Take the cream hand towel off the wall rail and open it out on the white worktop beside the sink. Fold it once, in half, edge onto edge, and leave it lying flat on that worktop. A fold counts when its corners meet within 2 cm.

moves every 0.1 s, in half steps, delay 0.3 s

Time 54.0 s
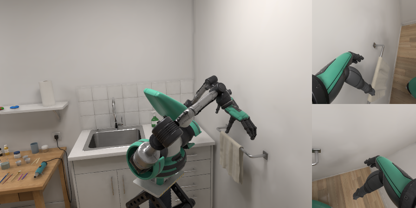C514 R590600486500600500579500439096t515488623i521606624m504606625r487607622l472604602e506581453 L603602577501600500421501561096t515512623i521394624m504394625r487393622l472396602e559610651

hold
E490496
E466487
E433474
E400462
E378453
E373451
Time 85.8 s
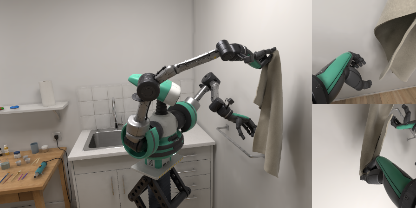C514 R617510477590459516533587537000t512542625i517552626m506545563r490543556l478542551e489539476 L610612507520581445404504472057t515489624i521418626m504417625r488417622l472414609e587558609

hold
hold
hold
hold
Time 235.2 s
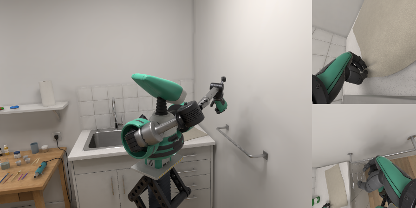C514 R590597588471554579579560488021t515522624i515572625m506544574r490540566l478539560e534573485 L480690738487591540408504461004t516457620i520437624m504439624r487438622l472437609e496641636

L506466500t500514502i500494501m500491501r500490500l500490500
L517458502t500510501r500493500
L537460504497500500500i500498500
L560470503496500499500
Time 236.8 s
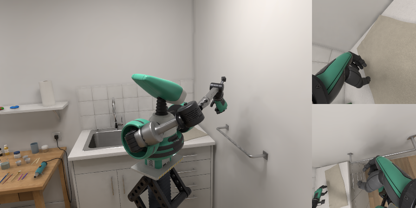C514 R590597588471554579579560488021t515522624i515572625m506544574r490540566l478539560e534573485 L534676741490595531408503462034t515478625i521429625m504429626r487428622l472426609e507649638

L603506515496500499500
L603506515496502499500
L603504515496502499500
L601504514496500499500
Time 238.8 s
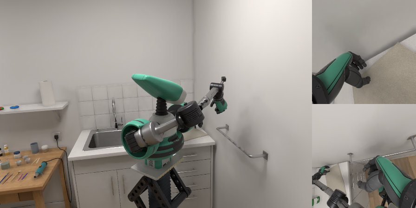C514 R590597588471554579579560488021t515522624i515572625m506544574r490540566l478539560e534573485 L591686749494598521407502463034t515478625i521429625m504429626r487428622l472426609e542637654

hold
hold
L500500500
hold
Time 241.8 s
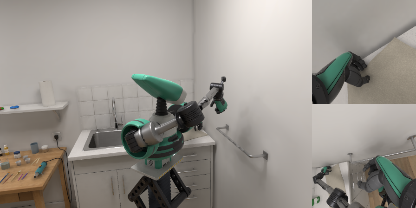C514 R590597588471554579579560488021t515522624i515572625m506544574r490540566l478539560e534573485 L590692749494598521407502463025t514474625i521433625m504435626r487433622l472431609e545636654

L494506497t500495500i500506500m500506500r500505500l500505500
L493506499t501494500i501506500m500506500r500505500l501505500
L491506498t501494499i501507499m500506499r500505500l501505500
L491506498t501493499i500507499m500507499r500505500l500505500
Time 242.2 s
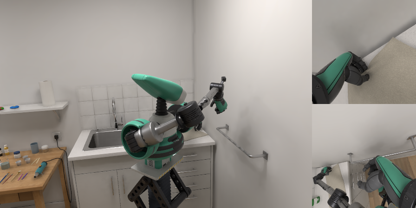C514 R589597588471554579579560488021t515522624i515572625m506544574r490540566l478539560e534573485 L589692749494598521407502464013t514469625i520439626m504443626r487439622l472437609e544637653

L491506498t501492499i500503499r500505500l500505500
Lt501495499i500502499m501502499r500506500l500506500
Lt503478492i499511496m501507496r500506500l500506500
Lt505464483i498520492m501512494
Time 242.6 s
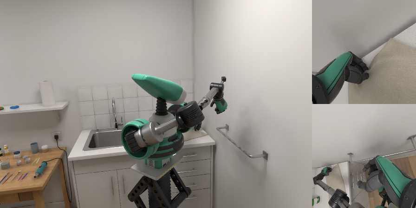C514 R590597588471554579579560488021t515522624i515572625m506544574r490540566l478539560e534573485 L588691748494598521407502463003t514465625i521446626m503449626r487446622l473444609e542639653

Lt506457476i498524489m501514492
Lm503513493
hold
Lt506458476i498524488
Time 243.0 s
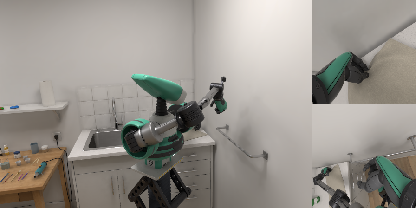C514 R589597588471554579579560488021t515522624i515572625m506544574r490540566l478539560e534573485 L588691748494598521407502463000t514463625i521447626m502451626r487453622l472451609e542639652

L497506500500500500500
L494498497503500494500
L491488495505500486500m502513492
L485476492509500476500t506457476i497525488m502514492
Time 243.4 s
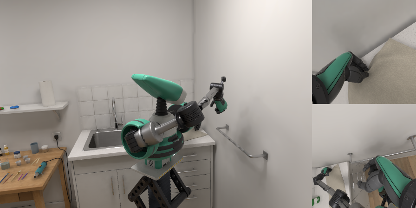C514 R589597588471554579579560488021t515522624i515572625m506544574r490540566l478539560e534573485 L587691748494598521407502463000t515462625i521447626m504451626r487453622l472451609e542639652

L478466491511500470500
L471470487513500465500
L468478484513502465500t506457475i497526487
L471486487511500470500
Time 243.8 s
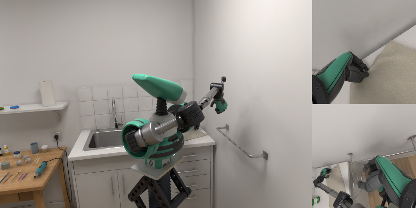C514 R590597588471554579579560488021t515522624i515572625m506544574r490540566l478539560e534573485 L586688747506596526408516464000t515462625i522447626m502451626r487453622l472451609e536645649

L478490491509500476500
L488494495505500486500
hold
hold
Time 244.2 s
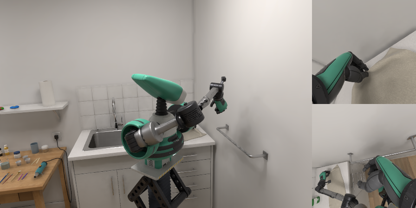C514 R589597588471554579579560488021t515522624i515572625m506544574r490540566l478539560e534573485 L580683745527590535414539466000t515462625i521447626m502451626r487453622l472451609e530655642

hold
L493504496501500496500
L484510494505500488500
L473520488508500480500
L464524486509500473500
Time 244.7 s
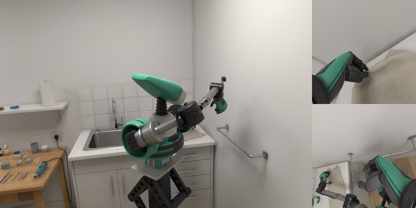C514 R590597588471554579579560488021t515522624i515572625m506544574r490540566l478539560e534573485 L579683745531588536416543467000t515462625i521447626m502451626r487453622l472451609e529657640

L449524478509500476500
L439518474508500480500e470520470
L431512472506500484500e451512471
L427506471504502487500e449508473
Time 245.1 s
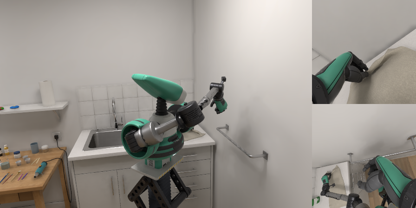C514 R590597588471554579579560488021t515522624i515572625m506544574r490540566l478539560e534573485 L574686743542582540422555469000t515461625i521447626m502451626r487453622l472451609e528661636

L425504469504502490500e459508473
L425504469502500491500e469508474
L425502469
L425502469500500497500
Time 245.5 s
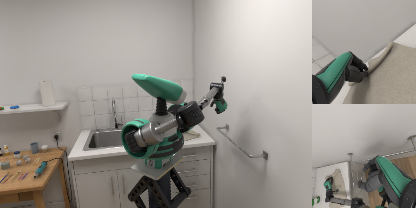C514 R590597588471554579579560488021t515522624i515572625m506544574r490540566l478539560e534573485 L558689737552573544430566473000t515461625i521446626m502451626r487453622l472451609e520664629

L424500471
L424500471
L425500472
L431500475
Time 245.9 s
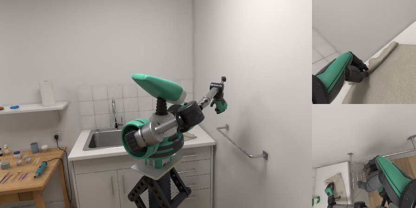C514 R590597588471554579579560488021t515522624i515572625m506544574r490540566l478539560e534573485 L542689730554571545432569473000t514461625i521446626m502451626r487453622l472451609e513666623

L448500480
L467500486
L484500494
hold
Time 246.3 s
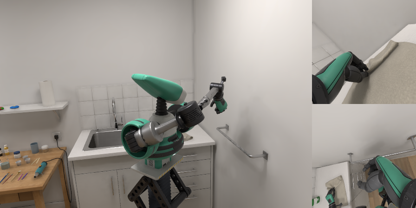C514 R589597588471554579579560488021t515522624i515572625m506544574r490540566l478539560e534573485 L527689724554571546432569474000t514461625i521446626m502451626r487453622l472451609e507665620

hold
hold
L488500495
L473500488499500501500
L454500482
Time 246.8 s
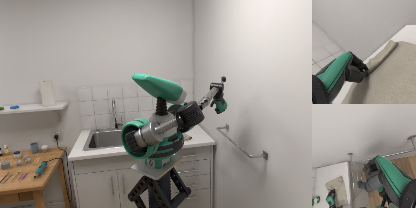C514 R590597588471554579579560488021t515522624i515572625m506544574r490540566l478539560e534573485 L524689723554571545432569474000t514461625i521446626m502451626r487453622l472451609e505664619

L444500478499500501500
L440498477e487494499
L440498477499500501500e493494502
L441500476497500503500e487492502
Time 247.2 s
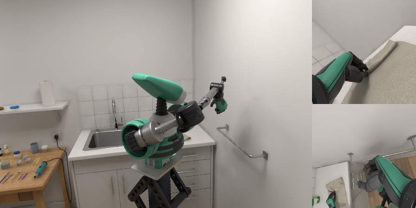C514 R590597588471554579579560488021t515522624i515572625m506544574r490540566l478539560e534573485 L517689720553572545432568473000t514461625i521446626m502451626r487453622l472451609e502664618

L440500477
L450500481
L465498487500502503500
L483500492
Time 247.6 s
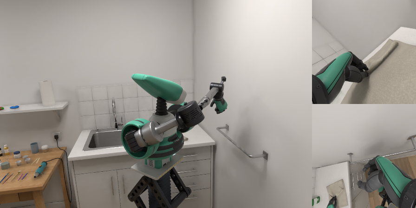C514 R590597588471554579579560488021t515522624i515572625m506544574r490540566l478539560e534573485 L505689715552573544431567473000t514461625i521446626m502451626r487453622l472451609e500662617

L494500497499500501500
hold
hold
L504498501499500504500
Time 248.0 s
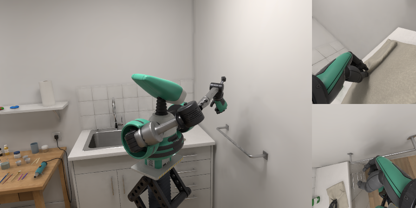C514 R589597588471554579579560488021t515522624i515572625m506544574r490540566l478539560e534573485 L499689713552573544430566473000t514461625i521446626m502451626r487453622l472451609e496660618

L509494505496500510500
L515488511494500519500e504506498
L521482516490500526500e510506504
L525480520489500530500e512504508
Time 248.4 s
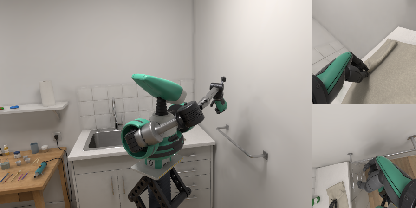C514 R590597588471554579579560488021t515522624i515572625m506544574r490540566l478539560e534573485 L499689713550575543428564472000t514461625i521447626m502451626r487453622l472451609e496660617

L528480520489500533500e509500514
L534480525489500533500e508494518
L538480529487500535500e504486525
L544484535487500535500
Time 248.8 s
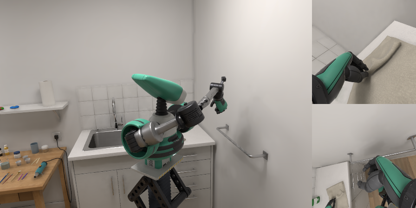C514 R590597588471554579579560488021t515522624i515572625m506544574r490540566l478539560e534573485 L503686716535586537418547468000t515461625i521447626m502451626r487453622l472451609e498661618

L551484539487500532500
L556486540489500530500
L558486540491500530500
L563490538497500521500
